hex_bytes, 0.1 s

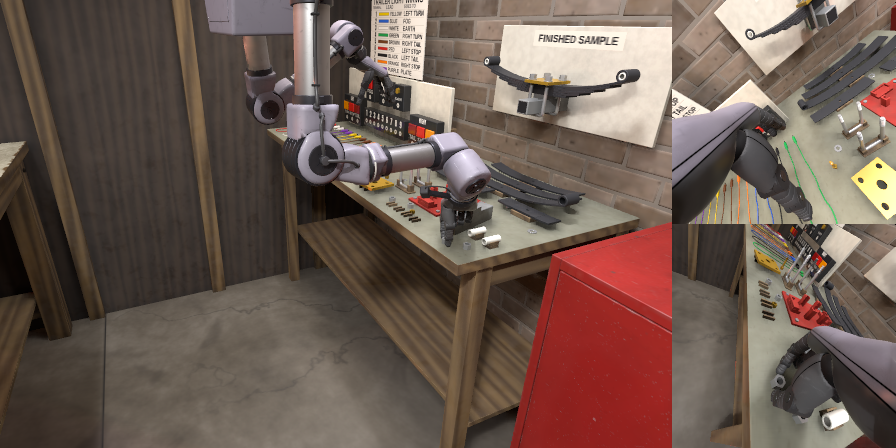R 264 479 970, 0 100 0, 16 0 99, 11, tips 14 28 124, 22 64 125, 5 44 63, -12 42 56, -28 39 51. L 124 238 1467, 0 100 0, -91 0 -41, 96, tips 15 12 123, 26 -105 124, 5 -106 125, -16 -106 122, -40 -102 103. Base. Camera 1353, 0 41 91, 100 1 0

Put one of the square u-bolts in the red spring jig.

8008007EC800800800E4D800800800800800800800800800800800800800800800800800800800800800000800800800800800800800800800800800800800800800800800800
